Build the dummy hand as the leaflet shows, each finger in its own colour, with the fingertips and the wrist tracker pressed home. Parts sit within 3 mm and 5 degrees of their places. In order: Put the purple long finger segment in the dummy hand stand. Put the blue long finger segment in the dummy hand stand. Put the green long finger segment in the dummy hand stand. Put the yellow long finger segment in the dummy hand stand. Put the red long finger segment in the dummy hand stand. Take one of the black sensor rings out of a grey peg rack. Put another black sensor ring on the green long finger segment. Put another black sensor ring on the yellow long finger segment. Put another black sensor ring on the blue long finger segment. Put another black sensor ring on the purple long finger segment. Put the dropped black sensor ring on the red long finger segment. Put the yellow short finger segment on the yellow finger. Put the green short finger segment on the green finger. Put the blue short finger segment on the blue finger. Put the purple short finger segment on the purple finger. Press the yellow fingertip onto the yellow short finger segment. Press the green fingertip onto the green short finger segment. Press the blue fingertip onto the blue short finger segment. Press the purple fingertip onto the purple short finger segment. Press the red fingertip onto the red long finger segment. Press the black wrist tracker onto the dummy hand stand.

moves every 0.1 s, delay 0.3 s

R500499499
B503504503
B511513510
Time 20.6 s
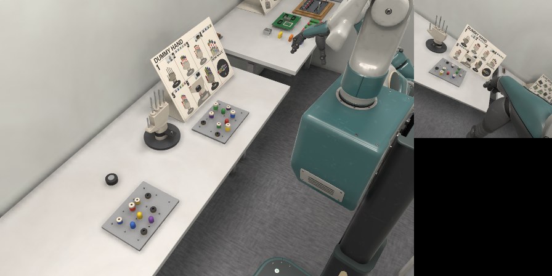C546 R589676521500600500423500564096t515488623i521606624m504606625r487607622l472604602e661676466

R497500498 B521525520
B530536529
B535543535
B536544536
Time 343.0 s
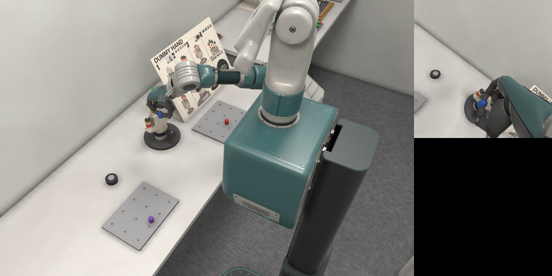C546 R462705478499600500415499553004t517532606i518560608m507545563r490543556l478542551e559677489

R502484535
R495489534
R488495533
R483500528
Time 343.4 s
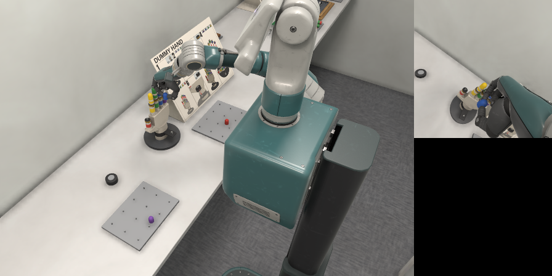C546 R465698493498600500415499553004t517532606i518560608m507545563r490543556l478542551e566669492

R483502523
R487504516
R492507509
R497509504
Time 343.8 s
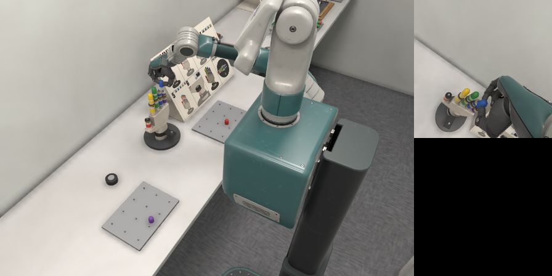C546 R459696507499600499415499553004t517532606i518560608m507545563r490543556l478542551e562668493

R500508500
R501507499
R500506498
R500505498
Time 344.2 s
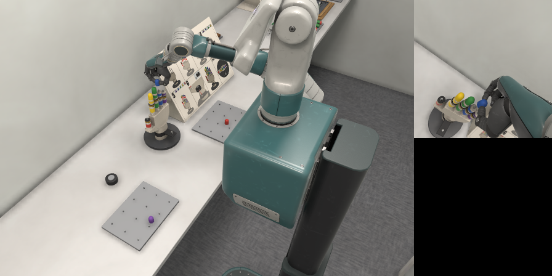C546 R456699511498600500415499553004t517532606i518560608m507545563r490543556l478542551e558670493

R500504499
hold
hold
hold
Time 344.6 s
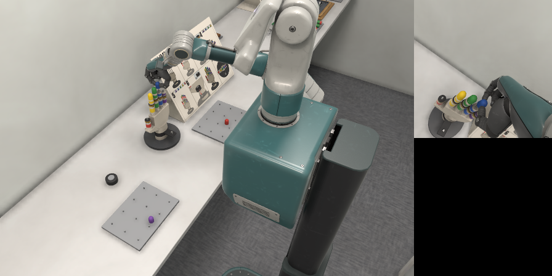C546 R456702511498600500415499553004t517532606i518560608m507545563r490543556l478542551e559671492

R501501498501500501500
R501502498
R501502498501500501500
R500501498501500501500
R500501498501500501500
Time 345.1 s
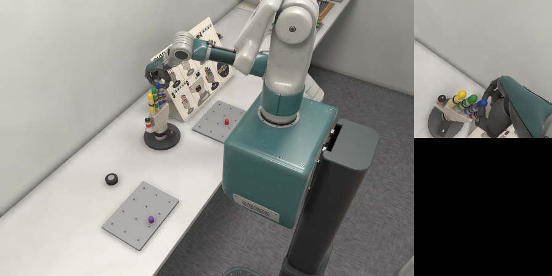C546 R456703511498600500415498553004t517532606i518560608m507545563r490543556l478542551e559671492

R500501498
R501501498
R501502498
hold
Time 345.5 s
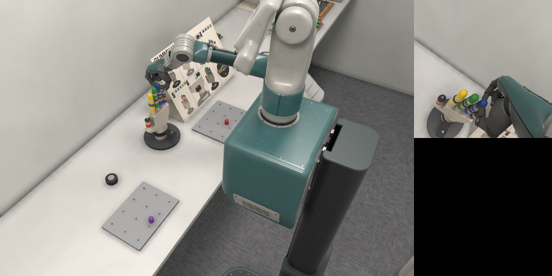C546 R456704511496600501415496553004t517532606i518560608m507545563r490543556l478542551e560672492

R501502499
hold
R500502498
hold
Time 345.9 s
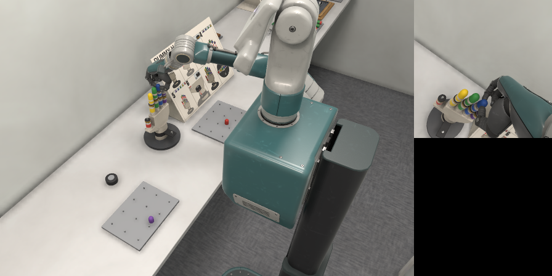C546 R456704511496600502415496553004t517533606i518560608m507545563r490543556l478542551e561672492

Rt501502499i501494496
hold
hold
Rt501506498i502491496m500500501r500499501l500500501
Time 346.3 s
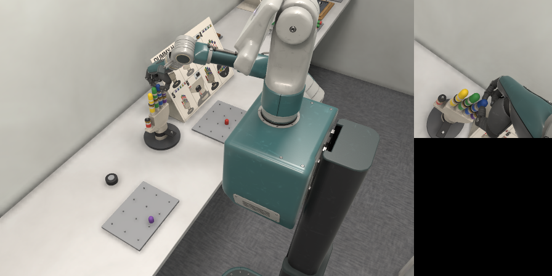C546 R456704511496600502415496553004t517533606i518560608m507545563r490543556l478542551e560672492

R500502499t501510495i503486493
Rt501512495i503485492
R500503498t501513494r500501500
R500504498m500500499
